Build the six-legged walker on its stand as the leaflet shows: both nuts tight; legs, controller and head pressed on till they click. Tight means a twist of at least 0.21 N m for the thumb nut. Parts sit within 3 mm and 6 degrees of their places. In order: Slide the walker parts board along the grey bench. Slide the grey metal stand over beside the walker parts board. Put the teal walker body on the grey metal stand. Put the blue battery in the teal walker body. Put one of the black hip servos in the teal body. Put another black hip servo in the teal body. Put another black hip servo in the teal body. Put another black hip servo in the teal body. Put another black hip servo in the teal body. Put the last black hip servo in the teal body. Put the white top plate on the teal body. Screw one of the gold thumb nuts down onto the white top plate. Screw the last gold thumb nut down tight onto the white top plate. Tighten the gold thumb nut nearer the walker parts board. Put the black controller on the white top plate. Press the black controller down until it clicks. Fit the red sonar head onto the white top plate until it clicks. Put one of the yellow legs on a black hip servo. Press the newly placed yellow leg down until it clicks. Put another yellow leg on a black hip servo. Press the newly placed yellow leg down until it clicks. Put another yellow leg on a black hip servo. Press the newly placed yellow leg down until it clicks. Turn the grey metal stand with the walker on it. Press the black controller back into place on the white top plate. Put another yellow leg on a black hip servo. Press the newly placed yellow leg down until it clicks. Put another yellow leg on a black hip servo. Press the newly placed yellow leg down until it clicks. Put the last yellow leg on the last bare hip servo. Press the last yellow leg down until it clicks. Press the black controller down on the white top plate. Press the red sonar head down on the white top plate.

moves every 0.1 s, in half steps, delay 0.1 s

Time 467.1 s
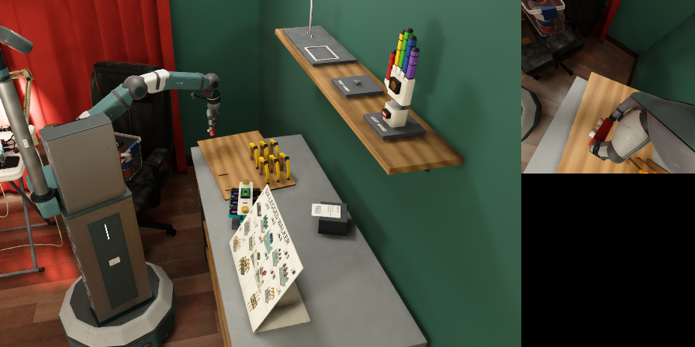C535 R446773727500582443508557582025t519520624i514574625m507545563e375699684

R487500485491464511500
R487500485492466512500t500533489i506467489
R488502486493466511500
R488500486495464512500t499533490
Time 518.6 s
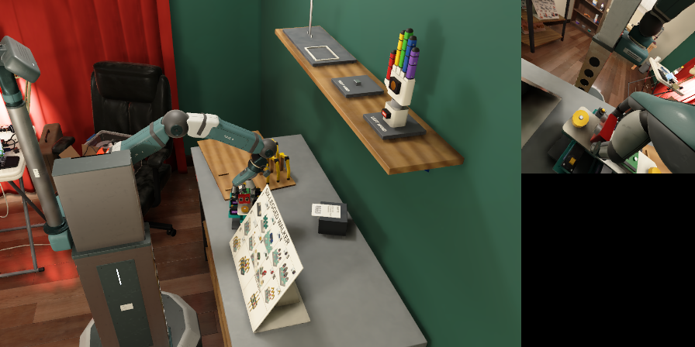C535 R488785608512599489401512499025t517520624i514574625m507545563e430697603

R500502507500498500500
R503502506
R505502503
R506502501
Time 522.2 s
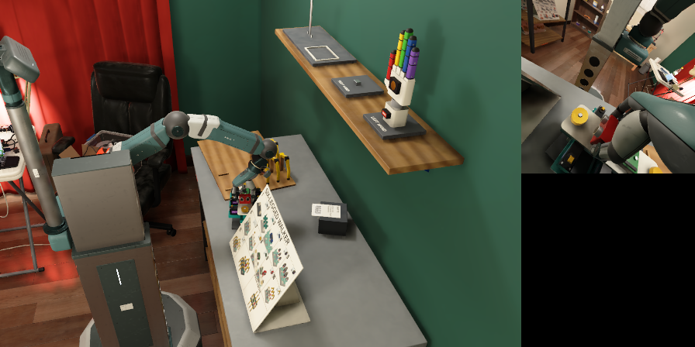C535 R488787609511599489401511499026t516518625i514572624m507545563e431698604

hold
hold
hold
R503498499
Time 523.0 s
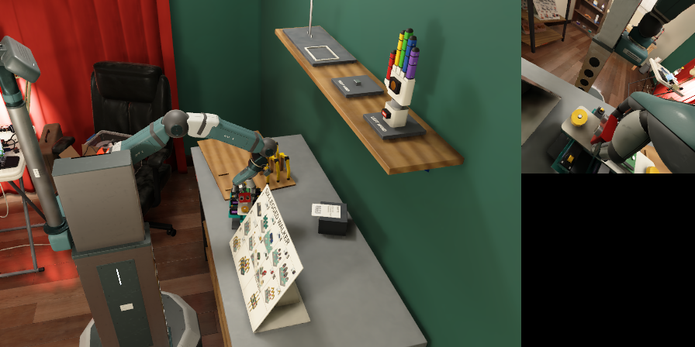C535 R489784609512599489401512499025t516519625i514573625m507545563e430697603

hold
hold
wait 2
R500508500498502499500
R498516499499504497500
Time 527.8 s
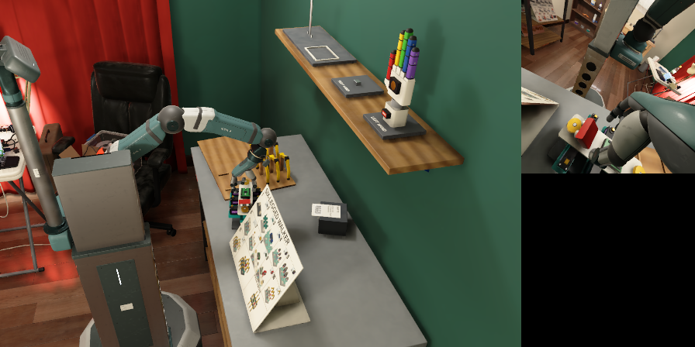C535 R488774609513598488401513501037t515511624i515583625m506544574e427692603

hold
hold
hold
R499484502t500499500i500501500
R499468502497504498500
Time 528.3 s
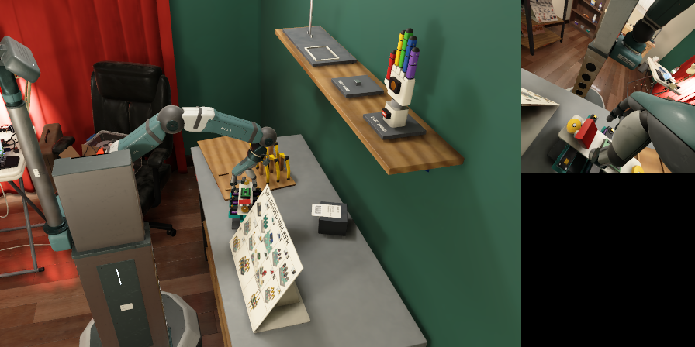C535 R489773609513598488401513501037t515511624i515583625m506544574e427692603

R498474499493512492500
R498492499491520488500
R497500501489526487500
R499500502488530484500
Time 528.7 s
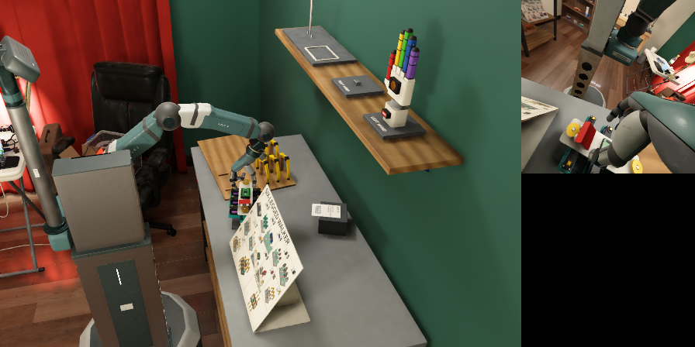C535 R488769608517597481403520511038t515511624i515583625m506544574e424689602

R498500499488530484500
R498500499488532484500
R500500500491532483500
R500500500491532483500
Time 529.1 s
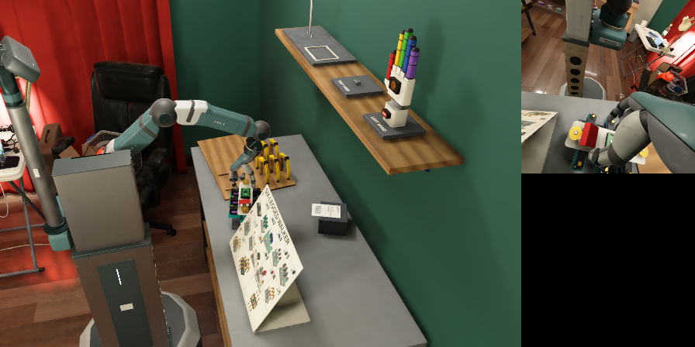C535 R488769608523592468410533530038t515511624i515583625m506544574e421685602

R498500499493532484500
R499500497493532484500
R499502497495532485500
R501500498495532485500
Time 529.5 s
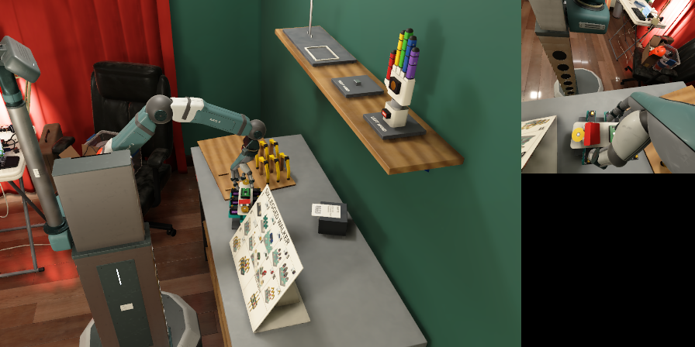C535 R488769608524587457425545548038t515510624i515583625m506544574e418682602

R501500498495534485500
R500502500497534485500
R501500498497532485500
R499500497499532486500
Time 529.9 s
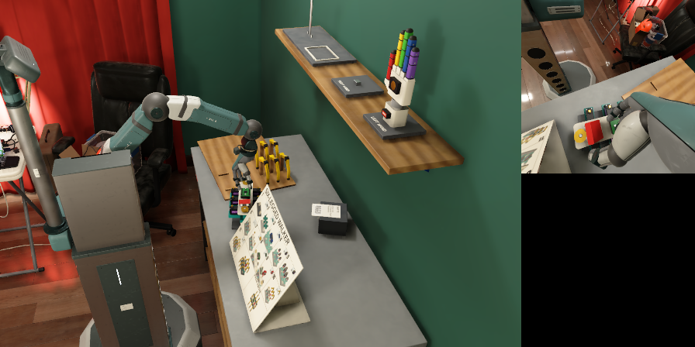C535 R488769607522583448444554563038t515510624i515583625m506544574e415679601

R501500498499534486500
R501500498499534486500
R501500498501534487500
R501500498501534487500
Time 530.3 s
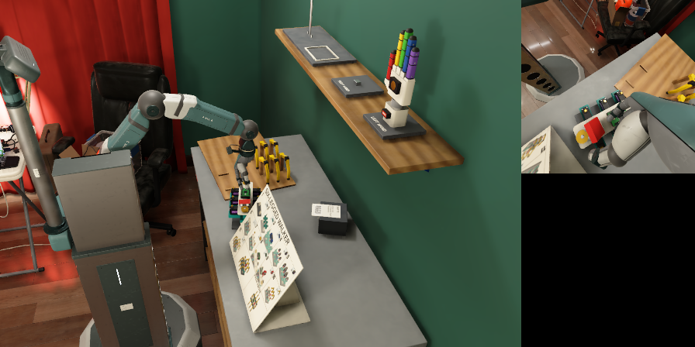C535 R488769607517580443468559574038t515510624i515583625m506544574e412677601

R501498498503534488500
R502500497503534488500
R502500497503534488500
R501498498505534487500
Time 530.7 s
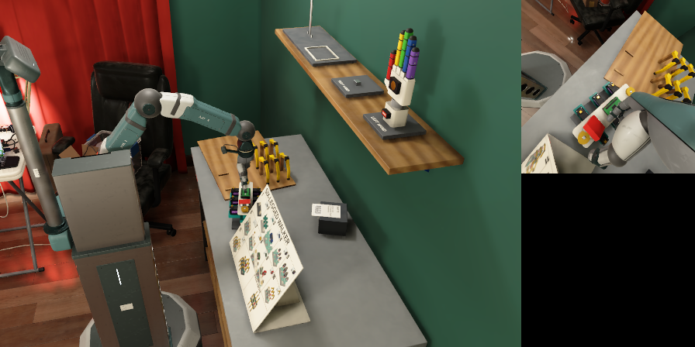C535 R489769606509580441494560580038t515510624i515583625m506544574e410675599

R501498498505534487500
R502500497505534487500
R502500497507534488500
R501500498507534488500
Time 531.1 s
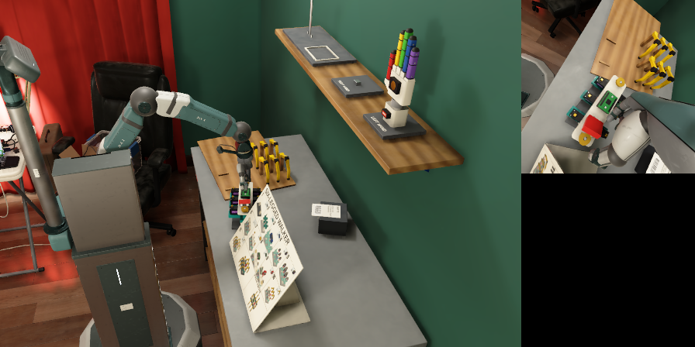C535 R489769606501582442520556580038t515510624i515583625m506544574e407673598

R499498497507534488500
R502498497509534489500
R502500497509532489500
R502498497510532487500
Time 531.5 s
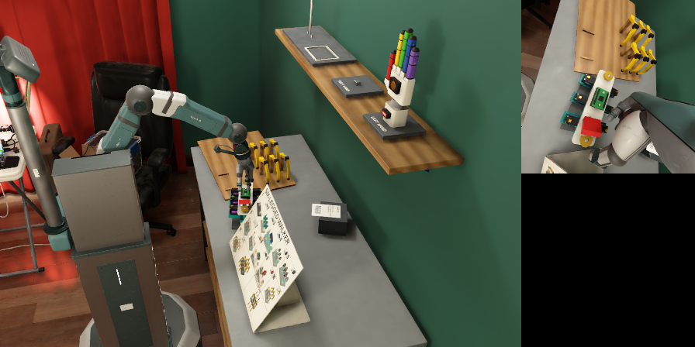C535 R489769605494585448545549575038t515510624i515583625m506544574e404671597

R500498496510532487500
R500498496511534488500
R500498496511534488500
R500500496513532489500
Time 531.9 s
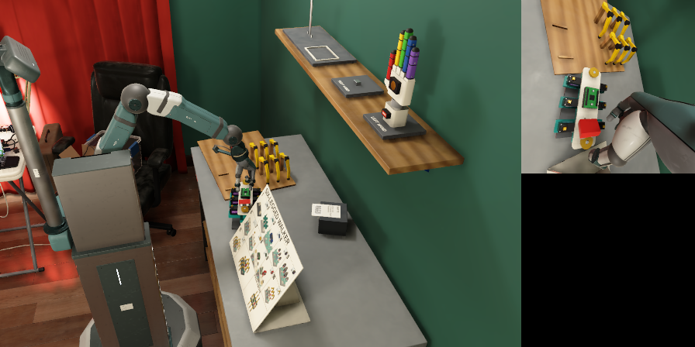C535 R489769605490590457566538564038t515510624i515583625m506544574e401669596

R500500496513532489500
R500498496513532489500
R499498495513532489500
R499498495514532487500
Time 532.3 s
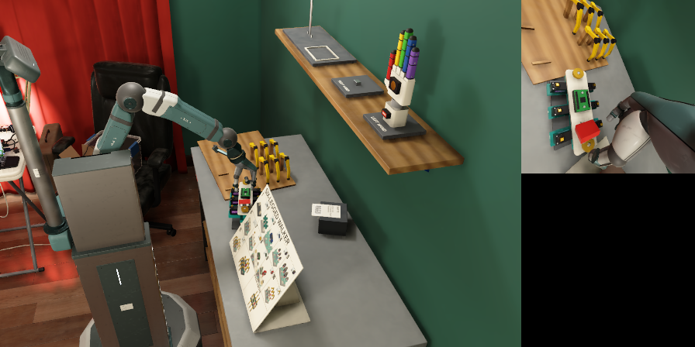C535 R489769604488594469583527549038t515510624i515583625m506544574e397667594

R499500495516530488500
R499500495516530488500
R500498496516530488500
R499498495518530489500
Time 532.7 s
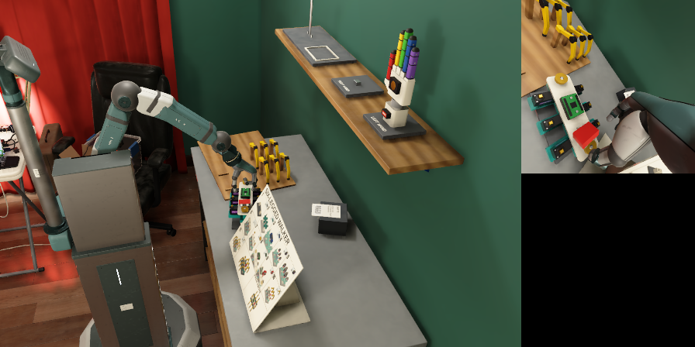C535 R489769604491598482594514531038t515510624i515583625m506544574e394665593

R499500495518530489500
R500500493518528489500
R499506495516526488500
R498514496514520492500
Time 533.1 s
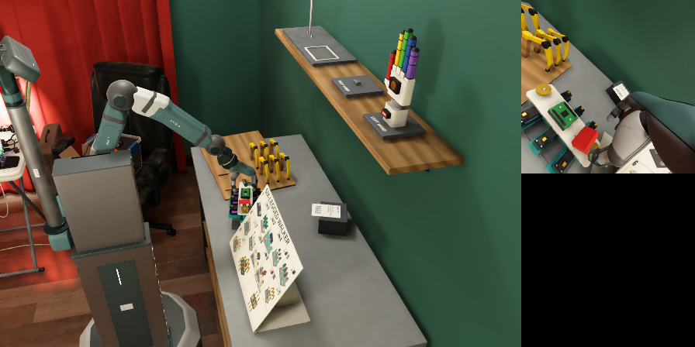C535 R489769603497600497599504511038t515510624i515583625m506544574e391664592

R499524497507512495500
R501530498
R498522499
R498508499500500500500
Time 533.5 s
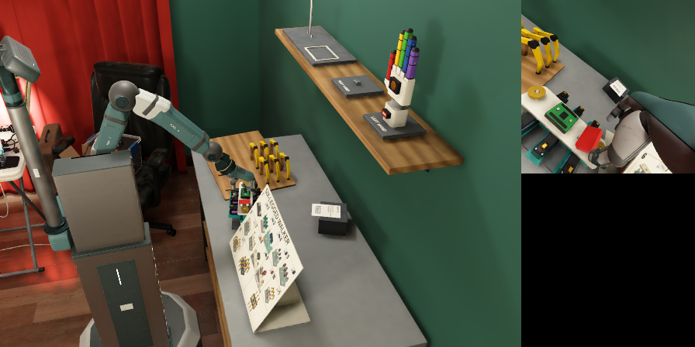C535 R489774603500600502600500504038t515510624i515583625m506544574e392664592

R500500500
hold
hold
hold
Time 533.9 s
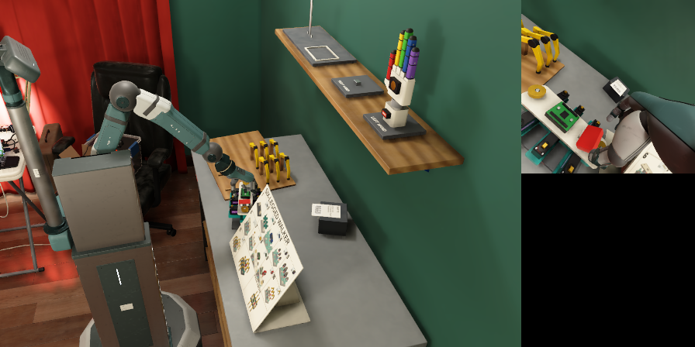C535 R489774603500600502600500504038t515510624i515583625m506544574e393665592

R498512499498498499500
R498524499496496500500
R501530498497496501500
R500530500
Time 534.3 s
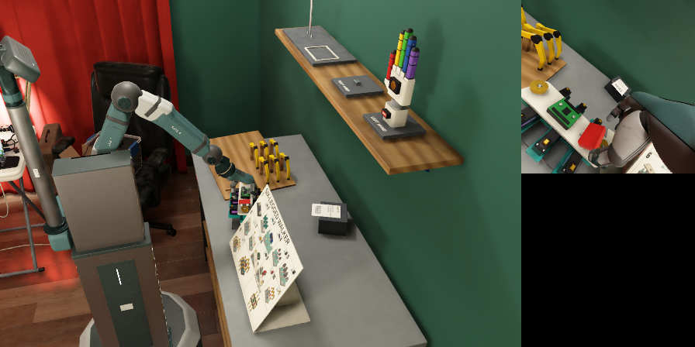C535 R488777602500600501600500506038t515510624i515583625m506544574e394665592

R500528500
R500522500
R500512500
hold
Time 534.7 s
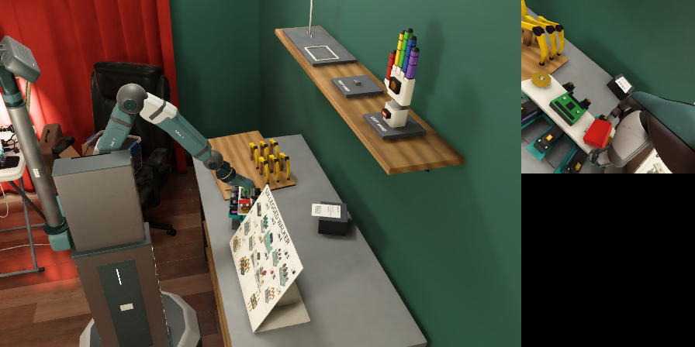C535 R489783602500600501600500506038t515510624i515583625m506544574e398667592

hold
Rt500505500i500494500
hold
Rt500505500
Rt500504500i500495500
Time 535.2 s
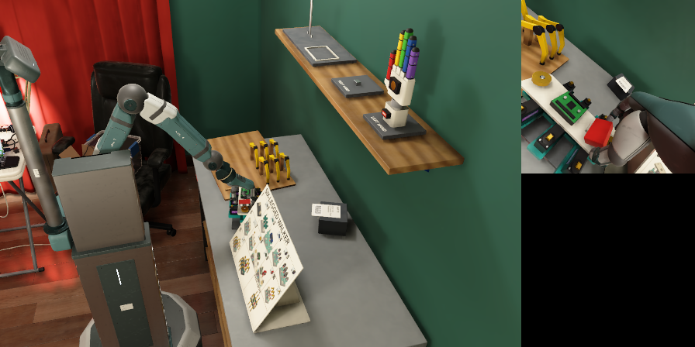C535 R489783602500600501600500506033t515514624i515579625m506544574e398667592

Rt500503500i500495500
Rt500503500
Rt500501500i500499500
Rt501506499i501494499m500500499
Rt501511498i501489498m500500497
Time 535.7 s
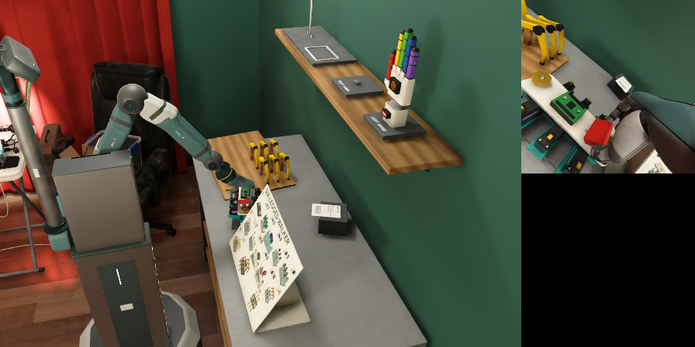C535 R489783602500600501600500506028t515516624i515575625m506544574e398667592

Rt501513498i502488498
Rt500513498i501487498m500500497
Rm500500497
Rt501512498m500500497
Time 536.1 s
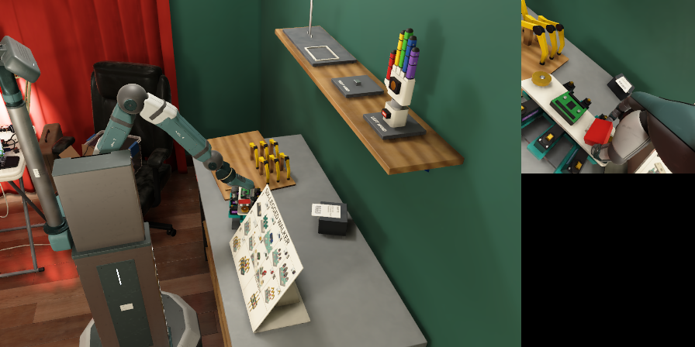C535 R489783602500600501600500506026t515518624i515574625m506544570e398667592

Rt501513498m500500497
hold
R500498500m500500497
R500490500
R500478500m500500497
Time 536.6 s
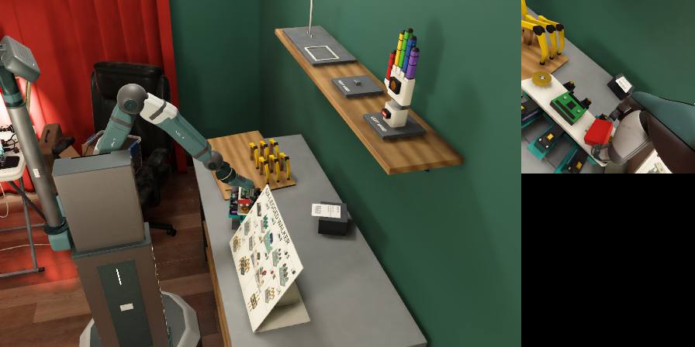C535 R489783602500600501600500506026t515518624i515574625m506544566e398667593

R499464502
R498454511500496500500
R493466544500490500500m500501499
R486486580500482500500
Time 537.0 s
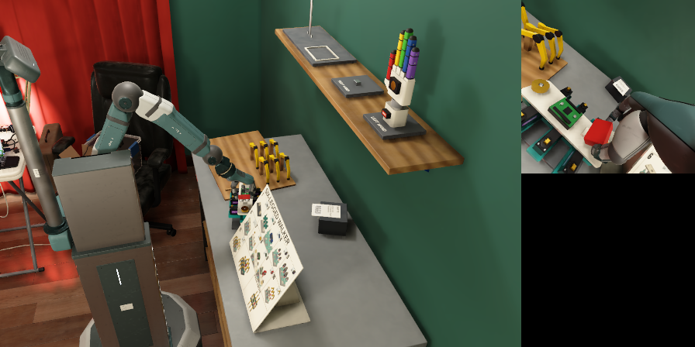C535 R488776603500600500600500507026t515518624i515574625m506544564e394665592

R483498601500478500500
R483500610500476500500
R482502612500476500500
R481502614500476500500
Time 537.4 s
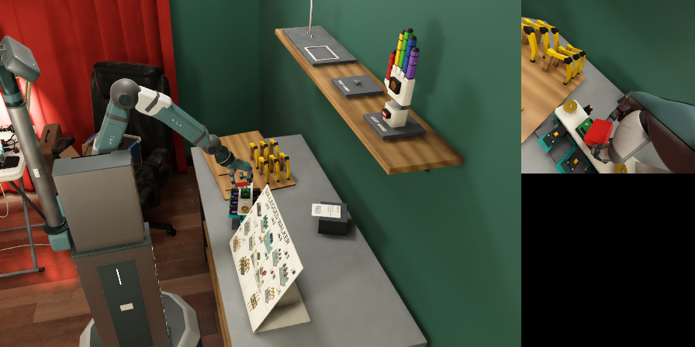C535 R485774622500600500598500522026t515518624i515574625m506545563e392665597

R480502615500476500500
R479500617502476501500
R477500616502478501500
R479502617503478499500
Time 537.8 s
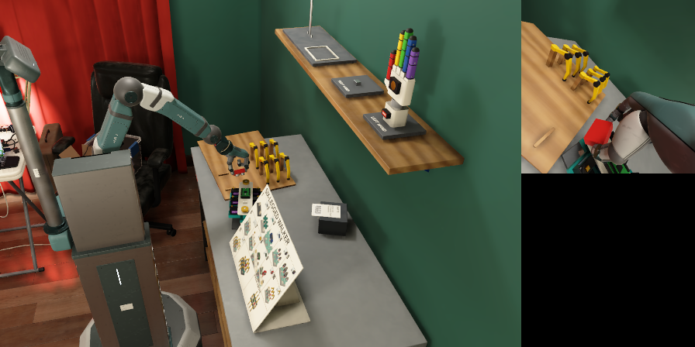C535 R481774645500600500592500539026t515518624i515574625m506545563e393666604

R479512613501478498500
R479526604500480500500
R484554576502486501500
R491580543
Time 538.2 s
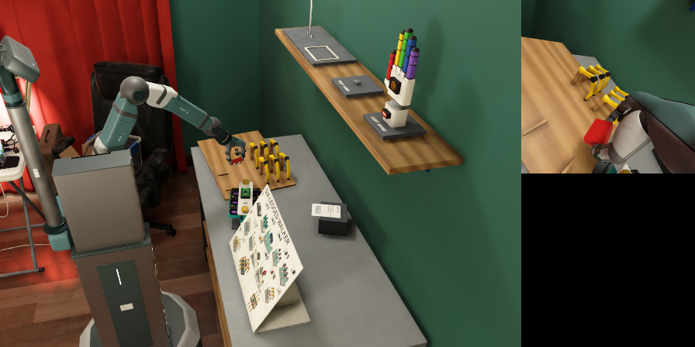C535 R478777668500600500585500553026t515518624i515574625m506545563e396670613

R496588519
R498580508
R496562502
R498544499
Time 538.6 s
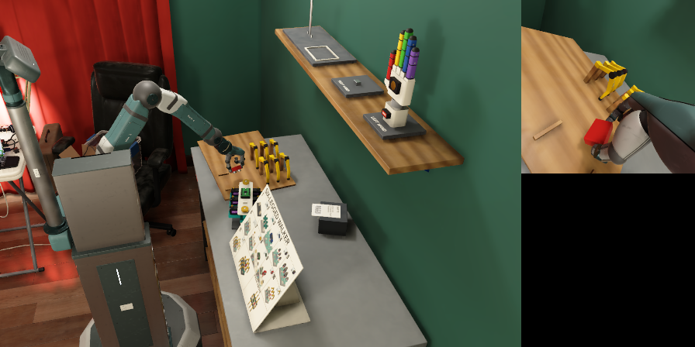C535 R477794673499600500583500555026t515518624i515574625m506545563e405677620

R500524500
R500508500
hold
hold
